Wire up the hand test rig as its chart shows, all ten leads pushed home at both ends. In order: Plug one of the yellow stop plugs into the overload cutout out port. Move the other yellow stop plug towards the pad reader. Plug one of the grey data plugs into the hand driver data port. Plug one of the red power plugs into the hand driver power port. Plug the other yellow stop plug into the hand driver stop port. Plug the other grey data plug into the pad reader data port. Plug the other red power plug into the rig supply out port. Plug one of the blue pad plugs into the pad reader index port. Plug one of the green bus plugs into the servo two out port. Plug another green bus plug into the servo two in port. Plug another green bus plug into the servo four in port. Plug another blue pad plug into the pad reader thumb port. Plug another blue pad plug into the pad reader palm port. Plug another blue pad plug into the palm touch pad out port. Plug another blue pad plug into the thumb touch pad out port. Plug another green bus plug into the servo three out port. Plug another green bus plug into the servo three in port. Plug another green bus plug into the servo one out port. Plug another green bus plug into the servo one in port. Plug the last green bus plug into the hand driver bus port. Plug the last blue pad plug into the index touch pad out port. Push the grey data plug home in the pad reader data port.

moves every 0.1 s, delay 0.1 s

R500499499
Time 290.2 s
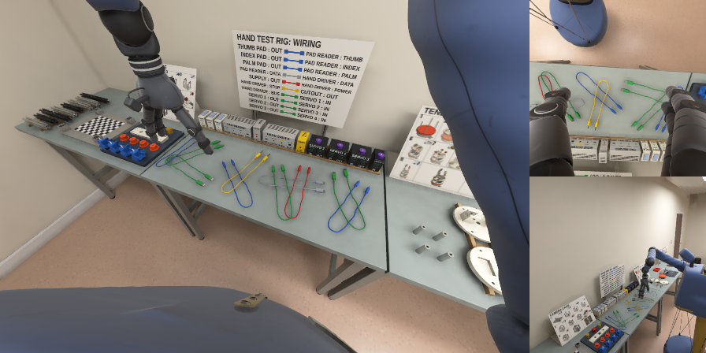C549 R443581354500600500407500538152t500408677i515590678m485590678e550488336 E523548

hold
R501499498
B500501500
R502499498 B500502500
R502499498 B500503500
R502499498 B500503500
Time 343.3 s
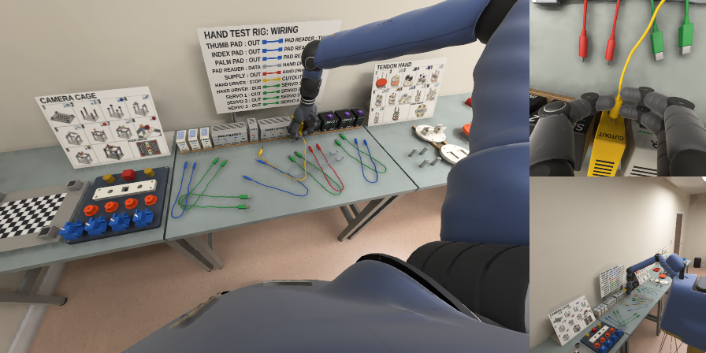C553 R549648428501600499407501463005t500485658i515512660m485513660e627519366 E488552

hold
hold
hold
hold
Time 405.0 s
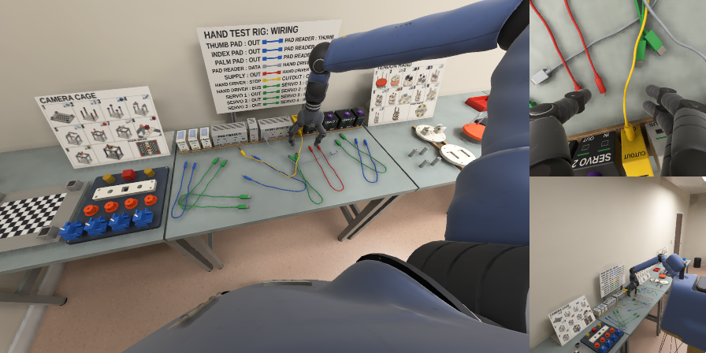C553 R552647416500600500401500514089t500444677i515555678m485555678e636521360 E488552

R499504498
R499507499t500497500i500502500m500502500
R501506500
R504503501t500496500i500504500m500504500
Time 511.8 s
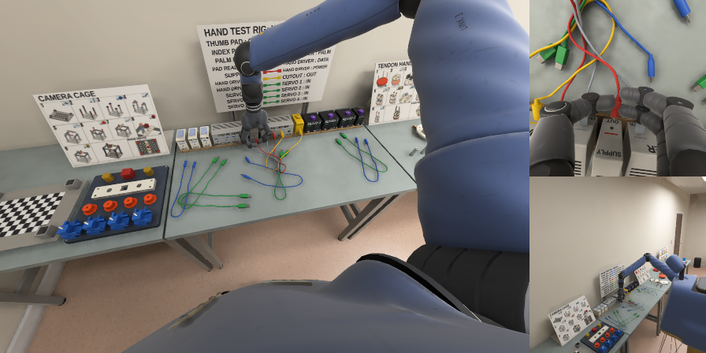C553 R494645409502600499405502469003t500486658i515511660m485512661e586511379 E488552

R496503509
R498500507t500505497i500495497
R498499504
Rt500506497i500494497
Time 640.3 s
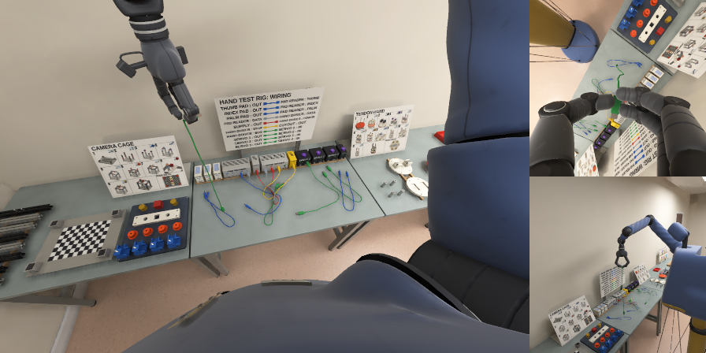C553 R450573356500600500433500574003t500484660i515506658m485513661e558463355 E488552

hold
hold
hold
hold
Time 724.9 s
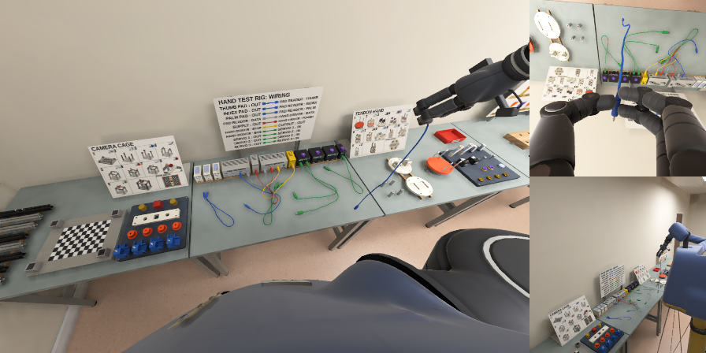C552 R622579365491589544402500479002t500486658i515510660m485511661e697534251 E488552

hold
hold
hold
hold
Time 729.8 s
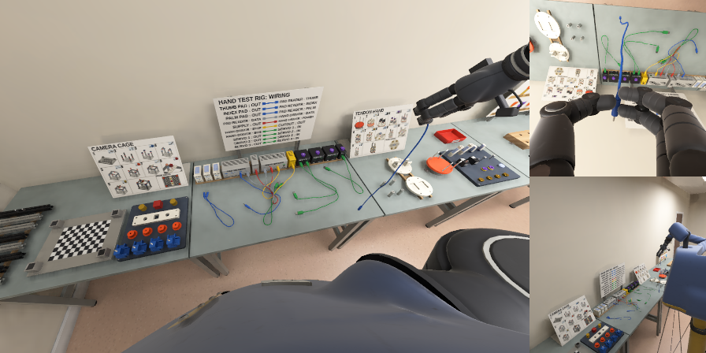C552 R622578366491589544402500479002t500486658i515510660m485511661e697533251 E488552

R496496506504500501500
R495495509506500501500
R494496513508500502500
R493494516509500502500
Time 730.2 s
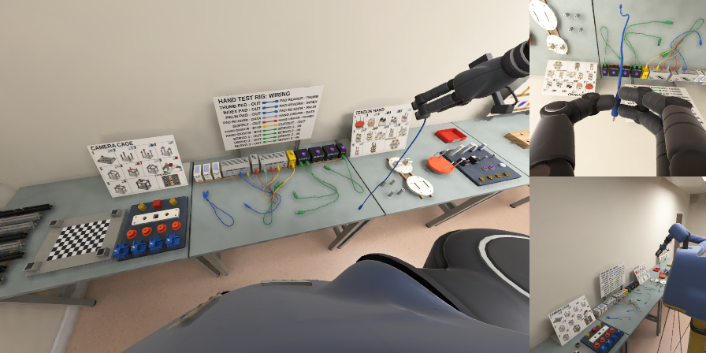C552 R621576371489585552402500479002t500486658i515510660m485511661e697531248 E488552

R491493518510500502500
R489494521512500502500
R488493523513500503500
R487491525514500503500
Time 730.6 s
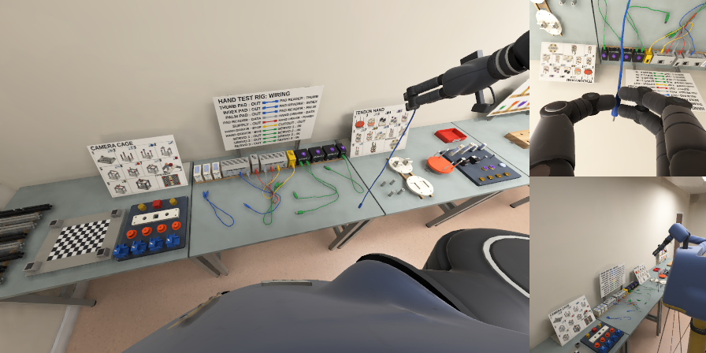C552 R617574380487577563402500479002t500486658i515510660m485511661e697532248 E488552

R485491528514500503500
R482492530514500503500
R479491532513500503500
R477491531512500502500
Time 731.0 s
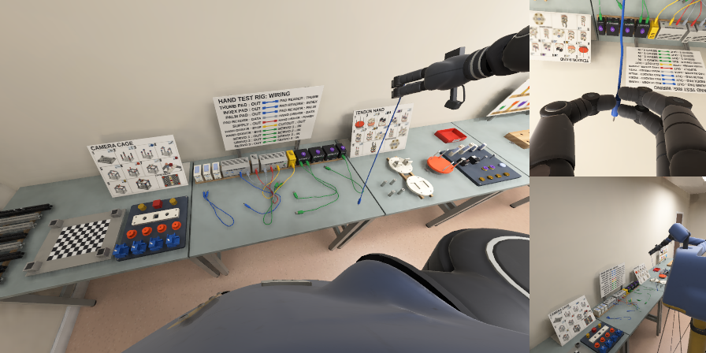C552 R611571393484562576402500480001t500486658i515510660m485511661e698535251 E488552

R474491529509500502500
R471490526506500501500
R468490522
R467491517500500500500e492517552
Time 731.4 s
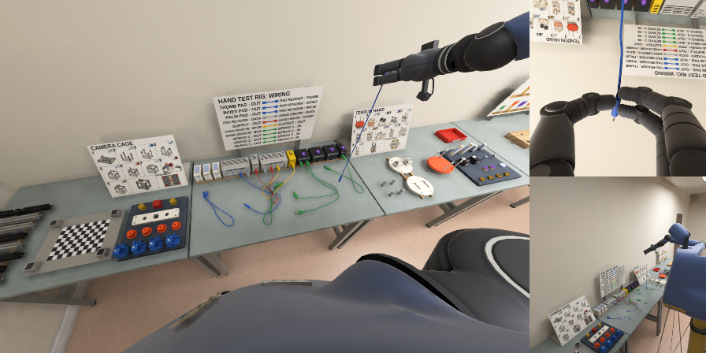C552 R600567406483554583402500479001t500486658i515510660m485511661e697542267 E488552

R465491512
R464490509498501499500e483518560
R462491506497501499500
R461493504496501499500e474512562
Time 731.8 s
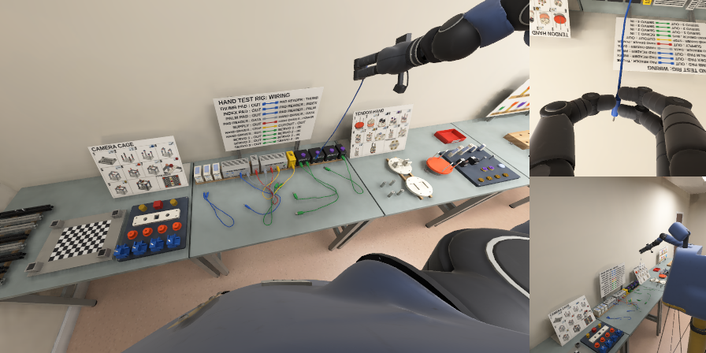C553 R585566412482555581402499479001t500486658i515510660m485511661e691553294 E488552

R468495501497501498500e480499543
R479495498498500498500e490487520
R486497495498500499500e497485506
R488493496
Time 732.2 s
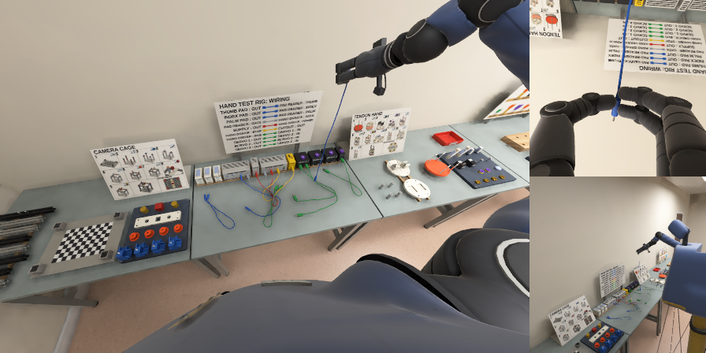C553 R575570412484559579402500479001t500486658i515510660m485511661e683558314 E488552

R487493498498500500500
R486500498
R487497499499500499500
R487498497498500499500e499473497
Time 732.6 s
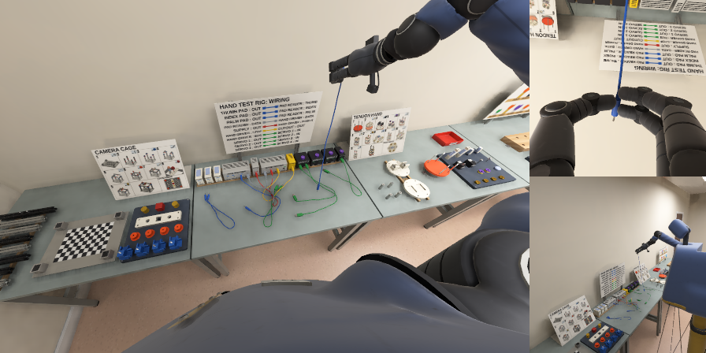C553 R569569412483560578402499479001t500486658i515510660m485511661e679554320 E488552

R485497496497500499500e498470498
R480491495497500500500e493464503
R475484495497500500500e489455507
R472485495496500499500e486452510
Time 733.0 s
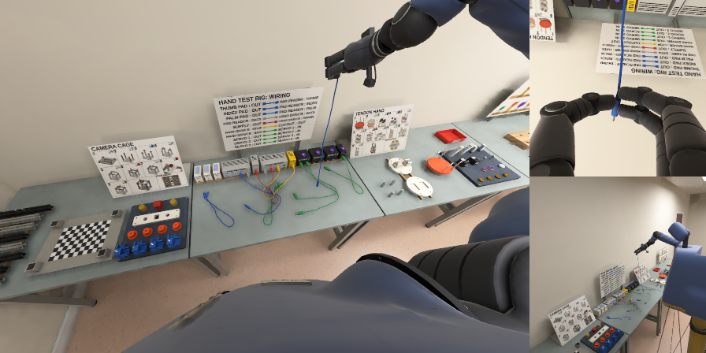C553 R564565412484562577402500479001t500486658i515510660m485511661e677543322 E488552

R469489494496500499500e484454512
R465490492495501499500e479451515
R462493489495500499500e475453516
R460494487494500498500e472454517
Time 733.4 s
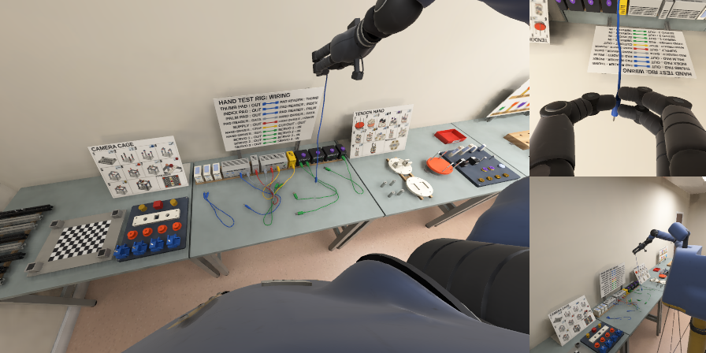C553 R553562410484566573402500480001t500486658i515510660m485511661e670525329 E488552

R457494485494500498500e467451517
R453497483494500499500e463446513
R451497482494500499500e459438507
R452498480493500499500e456437501
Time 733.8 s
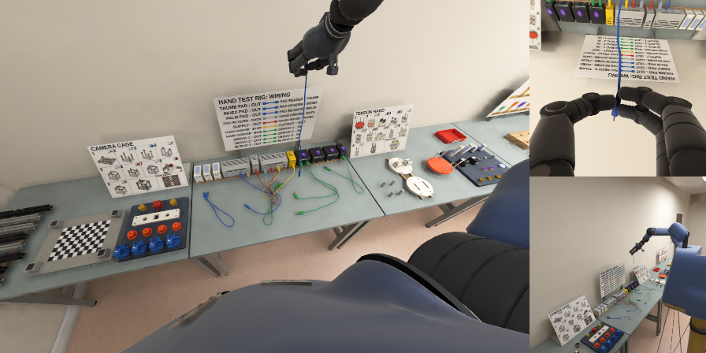C553 R534561403486572568402500480001t500486658i515510660m485511661e653500337 E488552

R453499479493500499500e455439495
R455499478494499499500e453441490
R457499478494499499500e455454494
R457498478494499499500
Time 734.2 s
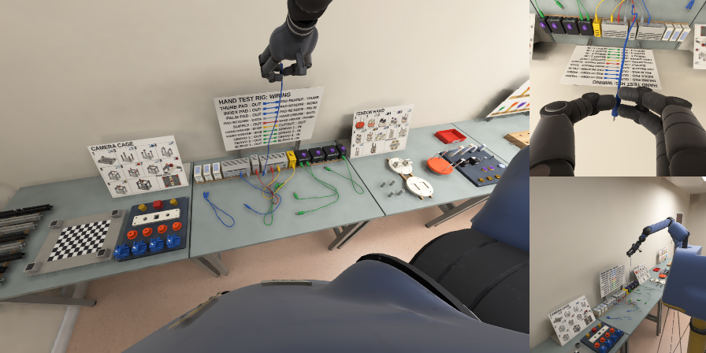C553 R514562395488578561402501480001t500486658i515509660m485511660e630470335 E488552

R458501479494499499500e461484509
R459502480494500500500
R460501479494500500500
R459501478494499499500e462489509
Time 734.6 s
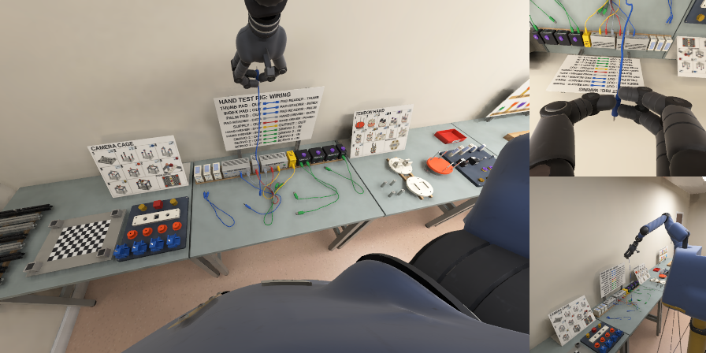C553 R496562386489583554402500480001t500486658i515509660m485511660e610458338 E488552

R460502476494499499500
R461502476494500499500
R463503476493500499500e465496507
R464503477493500499500
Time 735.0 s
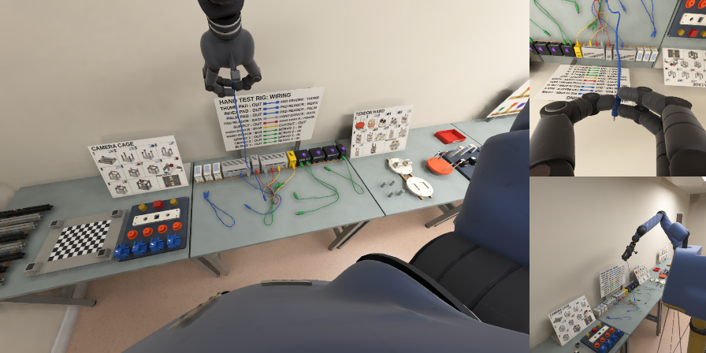C553 R480564376491588546402500480001t500486658i515509660m485511660e591453341 E488552

R464503475494499499500
R465504474494499499500e467499505
R466504474493500499500
R466504474493500499500
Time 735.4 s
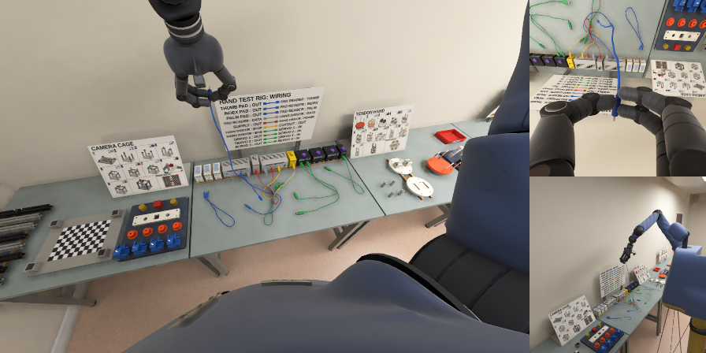C553 R464566365493592537402501480001t500486658i515509660m485511660e574451342 E488552

R466504474493500499500e468503505
R467505475494500499500
R470505477494500499500
R472504480494500500500
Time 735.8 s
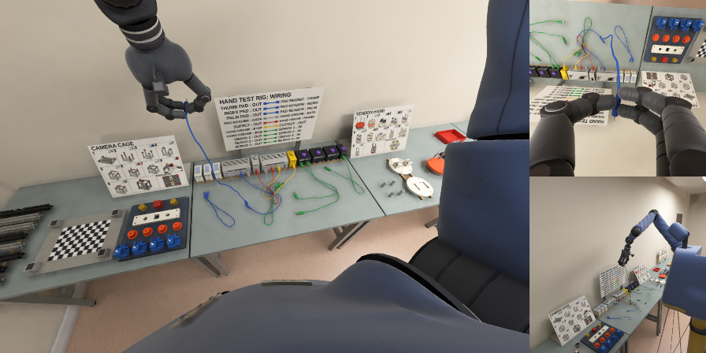C553 R450569354495596528402501480001t500486658i515509660m485511660e559451344 E488552

R474504481494499500500e477505504
R476504482495499499500
R478503482496500499500
R480503483496500500500
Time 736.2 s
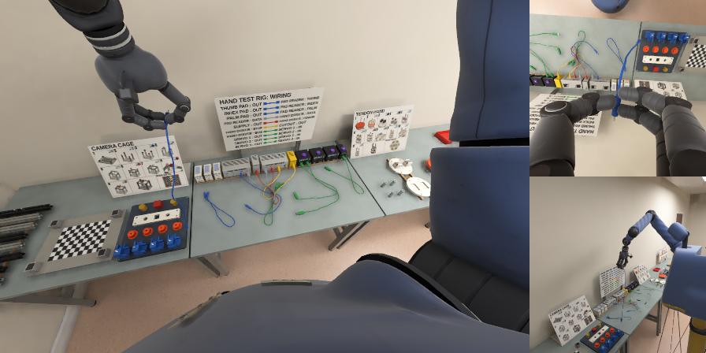C553 R440571346496598521402501479001t500486658i515509660m485511660e547453344 E488552

R484502485496500500500
R487502488497500500500
R489502490498500500500
R490501492498500500500
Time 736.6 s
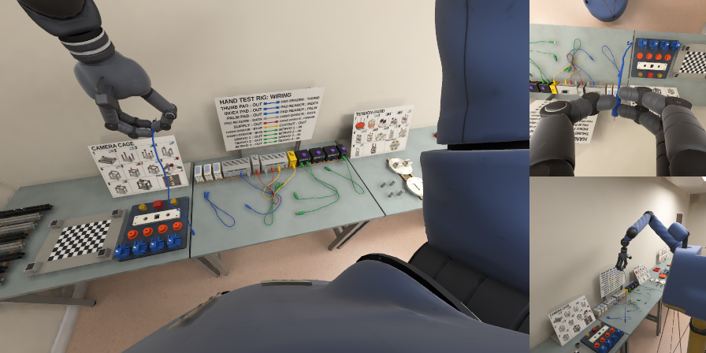C553 R433573341497599516402500480001t500486658i515509660m485511660e540455346 E488552

R492500493498500500500
R494500495
hold
hold
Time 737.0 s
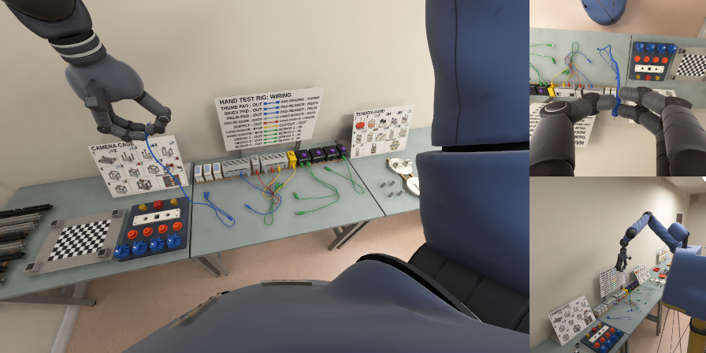C553 R431573339497599514402500480001t500486658i515509660m485511660e537456346 E488552

hold
hold
hold
hold
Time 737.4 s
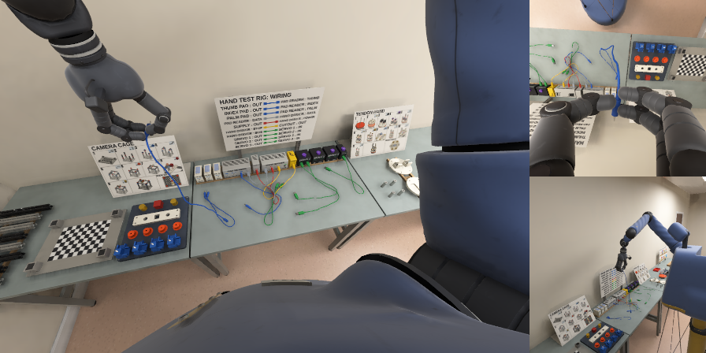C553 R431573339497599514402499480001t500486658i515509660m485511660e537456346 E488552

hold
hold
hold
hold
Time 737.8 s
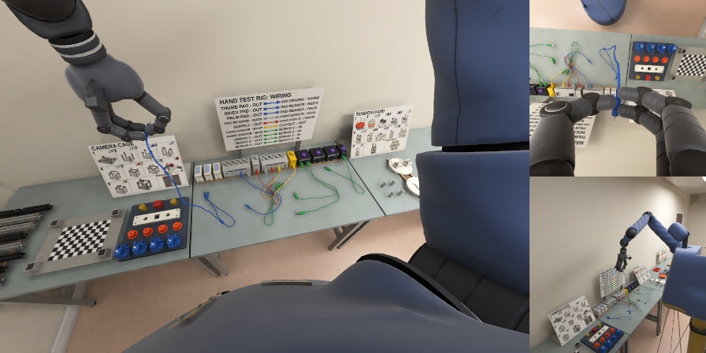C553 R431573339497599514402500480001t500486658i515509660m485511660e537456346 E488552

hold
hold
hold
hold
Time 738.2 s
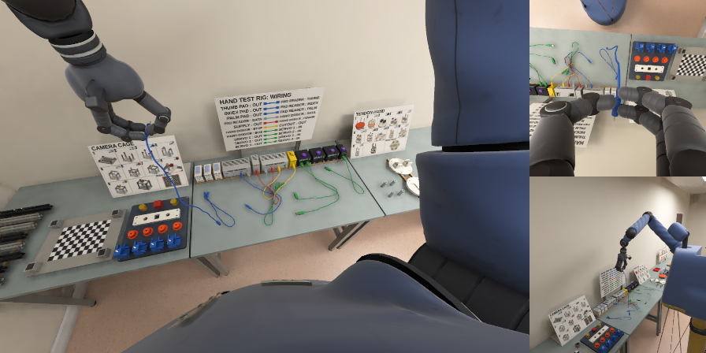C553 R431573339497599514402500480001t500486658i515509660m485511660e537456346 E488552

hold
hold
hold
hold
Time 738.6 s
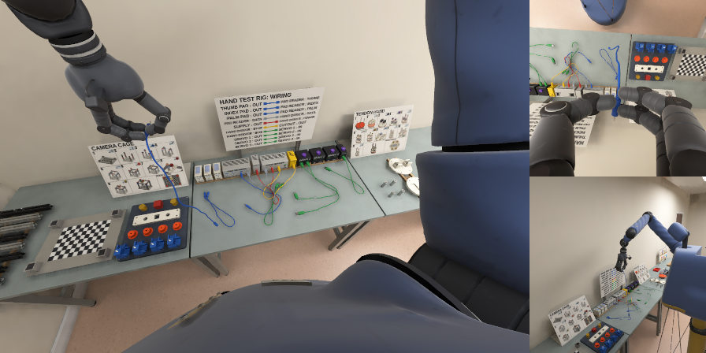C553 R431573339497599514402500480001t500486658i515509660m485511660e537456346 E488552

hold
hold
hold
hold
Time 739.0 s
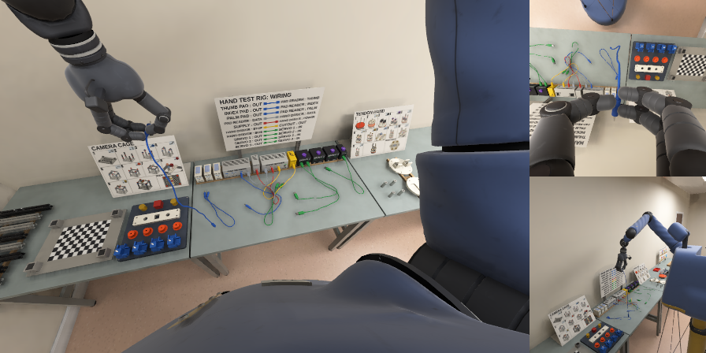C553 R431573339497599514402500480001t500486658i515509660m485511660e537456346 E488552

hold
hold
hold
hold
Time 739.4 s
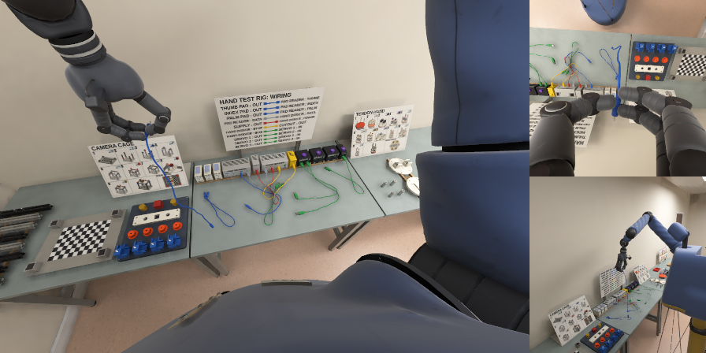C553 R431573339497599514402500480001t500486658i515509660m485511660e537456346 E488552

hold
hold
hold
hold
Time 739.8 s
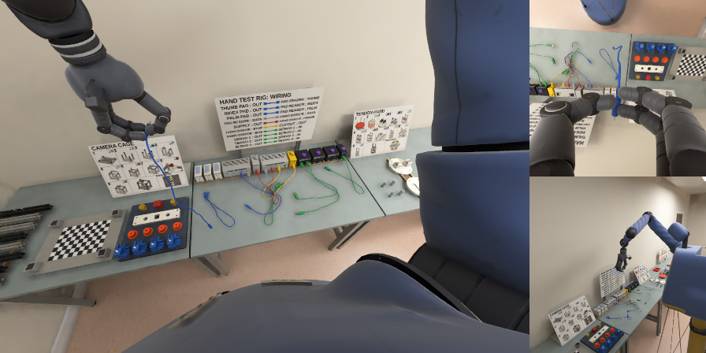C553 R431573339497599514402500480001t500486658i515509660m485511660e537456346 E488552

hold
hold
hold
hold
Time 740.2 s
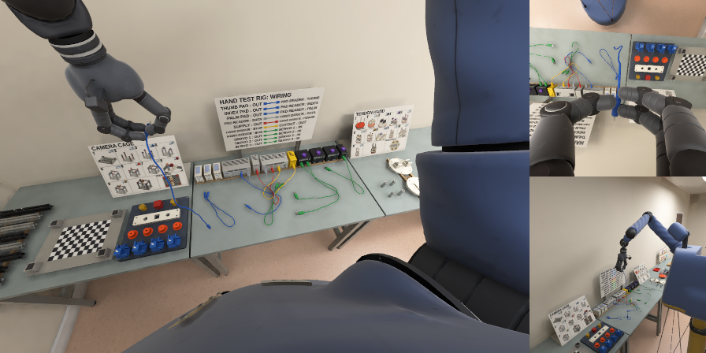C553 R431573339497599514402500480001t500486658i515509660m485511660e537456346 E488552

hold
hold
hold
hold
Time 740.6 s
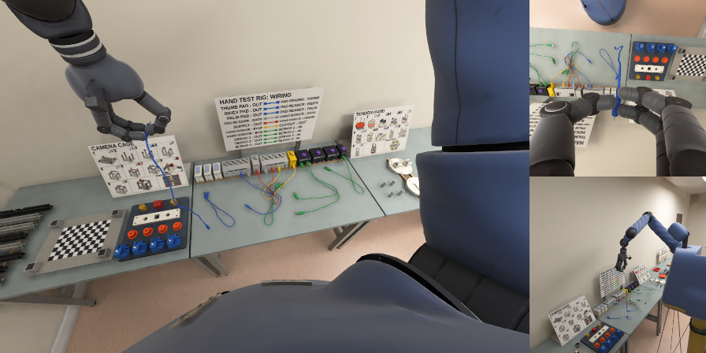C553 R431573339497599514402500480001t500486658i515509660m485511660e537456346 E488552

hold
hold
hold
hold
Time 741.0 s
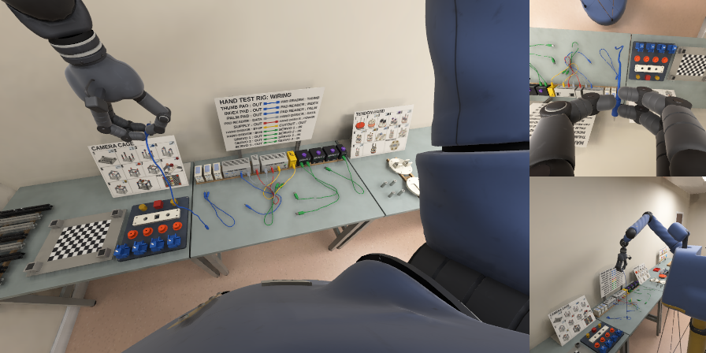C553 R431573339497599514402500480001t500486658i515509660m485511660e537456346 E488552

hold
hold
hold
hold
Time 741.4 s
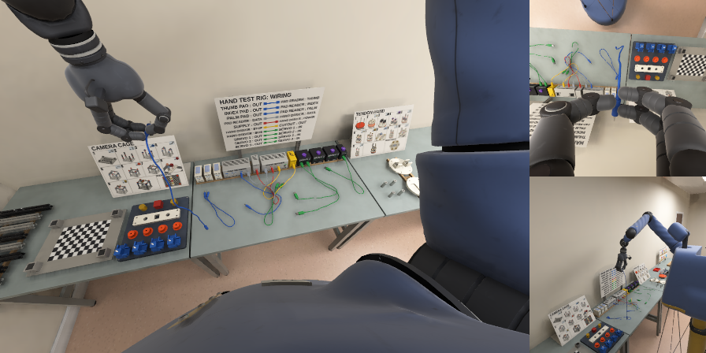C553 R431573339497599514402500480001t500486658i515509660m485511660e537456346 E488552

hold
hold
hold
hold
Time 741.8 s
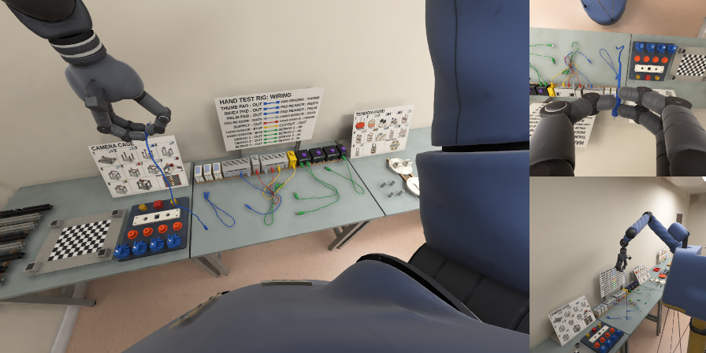C553 R431573339497599514402500480001t500486658i515509660m485511660e537456346 E488552

hold
hold
hold
hold
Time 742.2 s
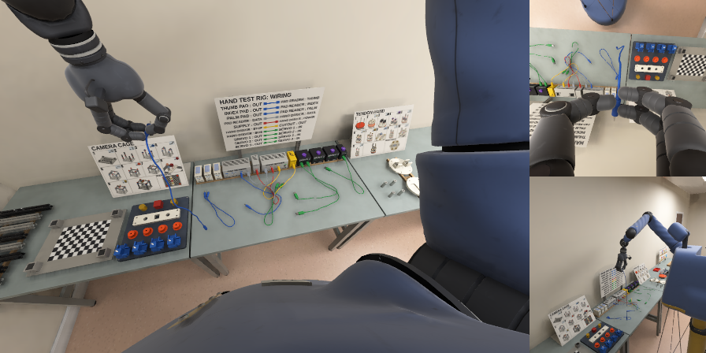C553 R431573339497599514402500480001t500486658i515509660m485511660e537456346 E488552

hold
hold
hold
hold
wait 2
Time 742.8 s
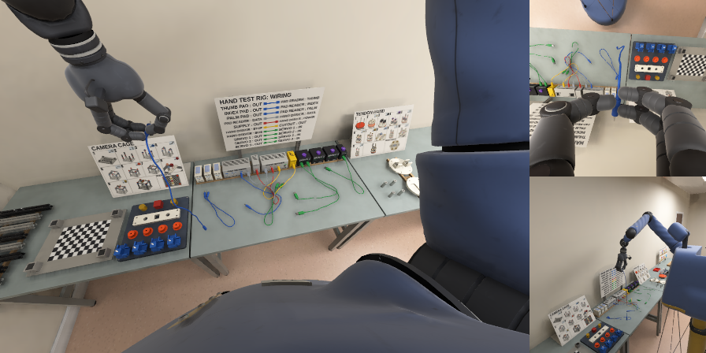C553 R431573339497599514402500480001t500486658i515509660m485511660e537456346 E488552

hold
hold
hold
hold
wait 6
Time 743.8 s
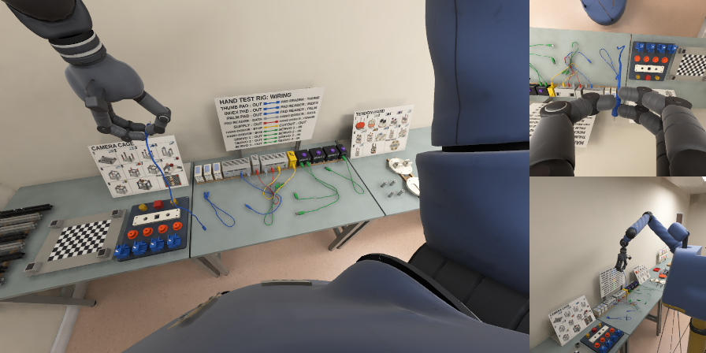C553 R431573339497599514402500480001t500486658i515509660m485511660e537456346 E488552

hold
R497504498500500499500e495501499
R494510499
R492517500
R493522501
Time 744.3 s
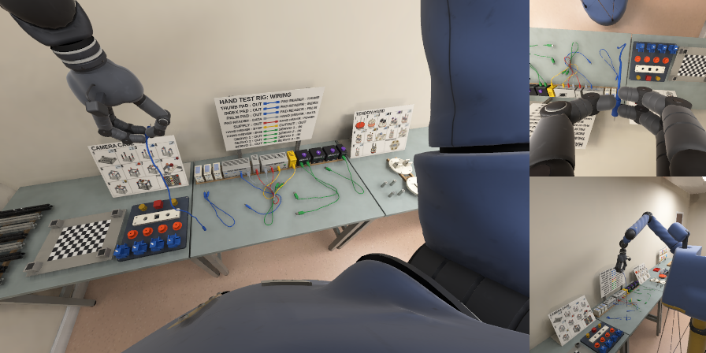C553 R429576339498599514402500480001t500486658i515509660m485511660e535456346 E488552

R496524500
R500523499e493512509
R504519497
R508516497
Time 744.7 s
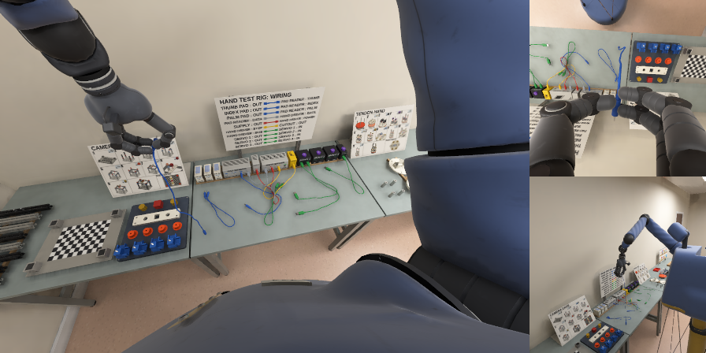C553 R429588339498599514402501480001t500486658i515509660m485511660e531463350 E488552

R514513498
R520511499
R525509500e520504508
R528509501
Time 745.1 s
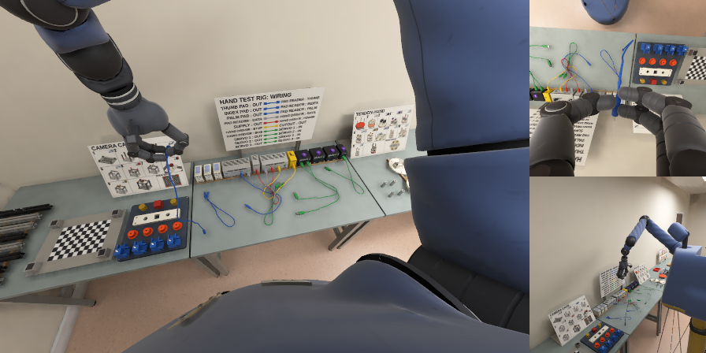C553 R436593339497599514402500480001t500486658i515509660m485511660e535465354 E488552

R531510500
R533513499e526507509
R531516498
R529518497
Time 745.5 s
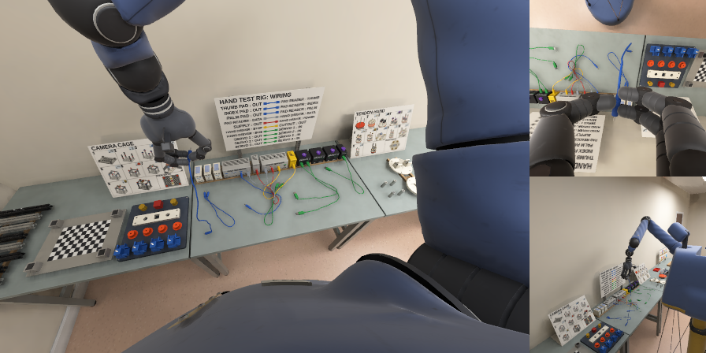C553 R450599340497599514402500480001t500486658i515509660m485511660e545467357 E488552

R527521497
R525523497e514513511
R523525497
R520524495
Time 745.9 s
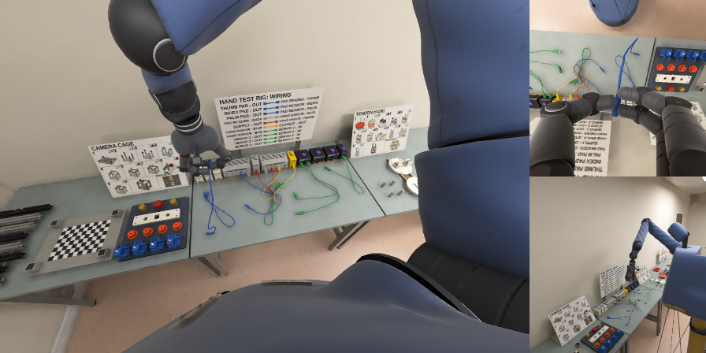C553 R463610340497599514402500480001t500486658i515509660m485511660e554474363 E488552

R512518496500499499500
R505512499
R504514500499500498500e499510506
R505521501498499497500
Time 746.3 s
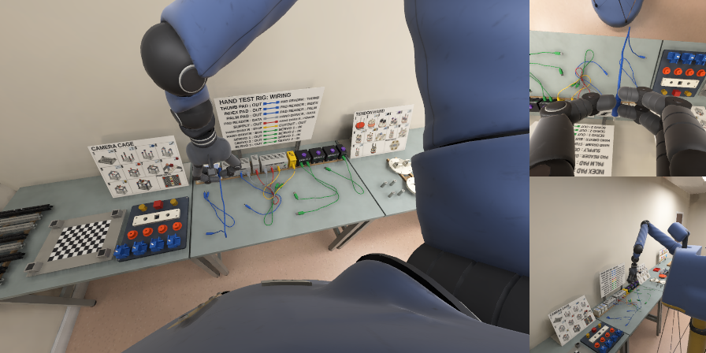C553 R467617339498599513402501479001t500486658i515509660m485511660e554477365 E488552

R508527502498498497500
R510530503498499497500e500522513
R512532503498499497500
R510532502498498497500
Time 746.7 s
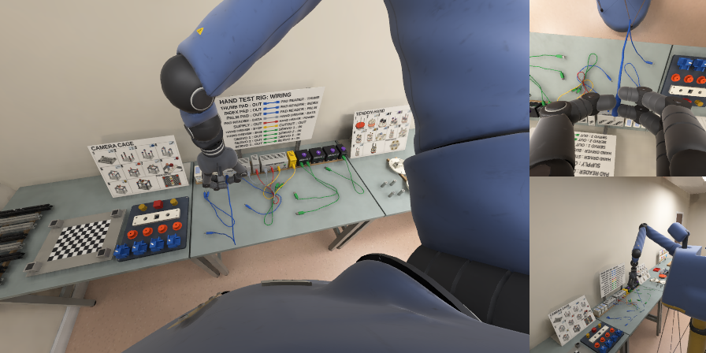C553 R472629341502600510403505477001t500486658i515509660m485511660e553485370 E488552

R507531504498498497500e496524513
R505530507498499497500
R500528511499499497500
R497528515499499497500
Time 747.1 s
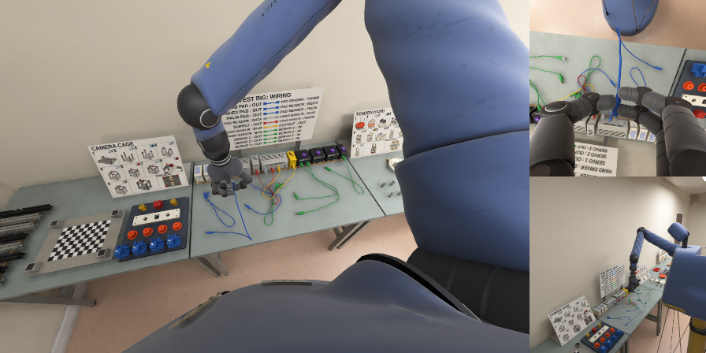C553 R475644344507600506404508474001t500486658i515509660m485511660e550496375 E488552

R495527518499499497500e490521508
R494526520500499497500
R493526519500499497500
R493526519499499497500
